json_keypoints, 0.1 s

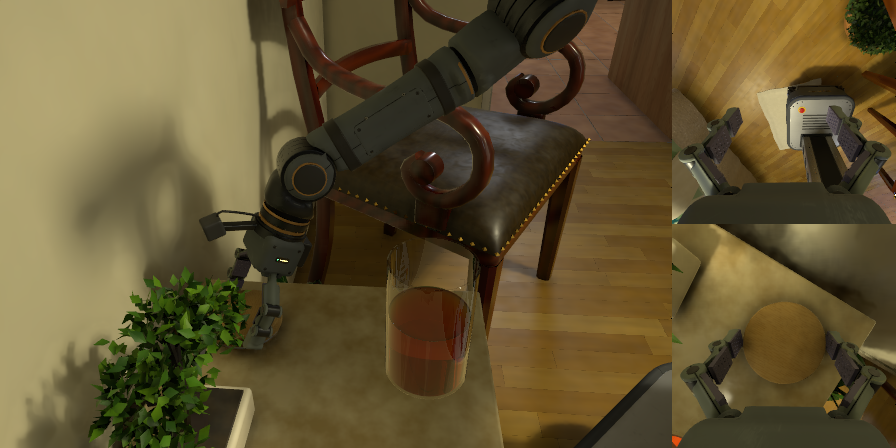R 523 -517 553, 45 -13 -88, -28 -96 0, 103. L 422 216 710, 0 0 -100, 0 -100 0, 106. Camera 763 17 1067, -51 -67 -54, -78 62 -3
{"right": {"points": [468.7, -502.1, 658.5, 540.1, -458.1, 552.8, 505.9, -576.6, 552.3]}, "left": {"points": [422.6, 215.9, 829.9, 422.4, 153.1, 709.8, 422.4, 279.1, 710.0]}}

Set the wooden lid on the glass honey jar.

{"right": {"points": [468.6, -502.1, 658.2, 537.6, -466.4, 552.4, 508.2, -568.2, 551.9]}, "left": {"points": [422.7, 215.8, 829.8, 422.6, 153.0, 709.7, 422.6, 279.0, 709.9]}}
